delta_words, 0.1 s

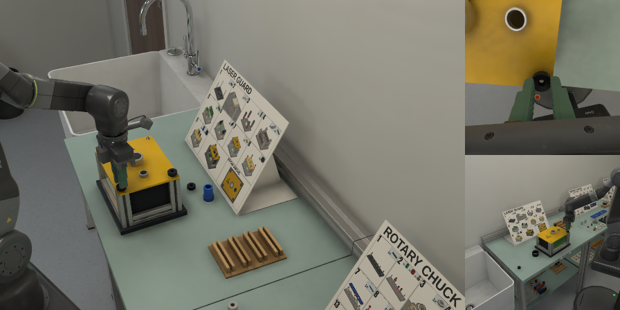R -295 880 1165, 0 100 0, 58 0 -81, 19. Base. Camera 1923, -1 57 82, 100 1 0

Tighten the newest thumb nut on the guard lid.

R near 1
